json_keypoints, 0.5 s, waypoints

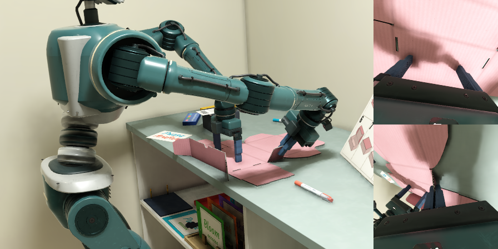R 532 -124 840, -37 52 -77, 7 -81 -58, 2. L 421 16 815, 0 0 -100, 7 -100 0, 110. Base. Camera -323 -1408 1338, 38 89 -25, 91 -41 -8
{"right": {"points": [576.7, -186.6, 931.9, 531.1, -115.5, 845.9, 532.8, -133.3, 833.1]}, "left": {"points": [420.9, 15.6, 934.8, 426.2, -49.1, 814.8, 416.7, 80.4, 814.8]}, "base": [0.0, 0.0, 0.000]}

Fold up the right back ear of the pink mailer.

{"right": {"points": [550.9, -197.2, 937.2, 522.4, -120.6, 848.8, 526.5, -135.8, 836.5]}, "left": {"points": [419.9, 16.2, 924.9, 424.3, -48.7, 805.0, 415.6, 81.0, 804.9]}, "base": [-0.2, -0.1, 0.000]}
